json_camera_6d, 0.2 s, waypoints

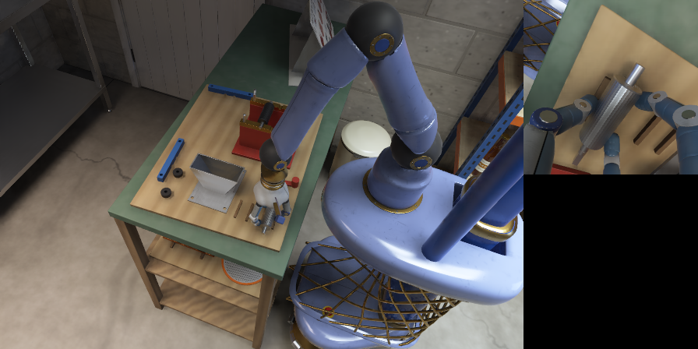R 19 109 1062, -5 61 79, -95 -27 15, 46, tips 0 -24 151, 29 19 148, -29 18 148. Base. Camera 938, 6 -61 -79
{"arm": {"position": [0.019, 0.109, 1.062], "rotation": [-0.302, 0.742, -0.598, -0.952, -0.268, 0.149], "gripper": 0.046, "thumb": [0.000, -0.024, 0.151], "index": [0.029, 0.019, 0.148], "middle": [-0.029, 0.018, 0.148]}, "base": [0.000, 0.000, 0.000]}

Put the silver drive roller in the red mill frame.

{"arm": {"position": [0.019, 0.101, 1.055], "rotation": [-0.304, 0.744, -0.596, -0.951, -0.275, 0.142], "gripper": 0.029, "thumb": [0.000, -0.005, 0.144], "index": [0.018, 0.004, 0.143], "middle": [-0.019, 0.002, 0.143]}, "base": [0.000, 0.000, 0.000]}
